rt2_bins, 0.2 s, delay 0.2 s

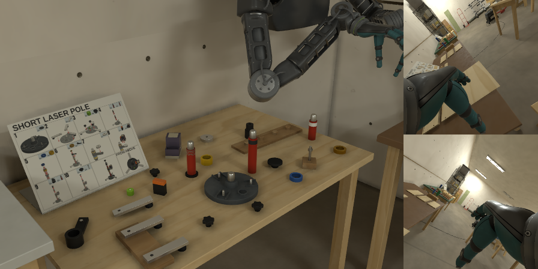R 459 -49 436, 56 -3 -82, 82 -2 57, 96, tips 15 -12 123, 21 106 124, 4 106 125, -13 107 122. L 377 265 282, 0 0 -100, -100 0 0, 96, tips 15 12 123, 21 -106 124, 4 -106 125, -13 -107 122. Base. Camera 1109 -1349 805, -71 57 -42, 63 77 -2

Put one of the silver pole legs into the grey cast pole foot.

0 128 128 128 128 128 128 0 128 128 128 128 128 128 128 128 128 128 128 128 128 128 128 128 128 128 0 128 128 128 128 128 128 128 128 128 128 128 128 129 83 128
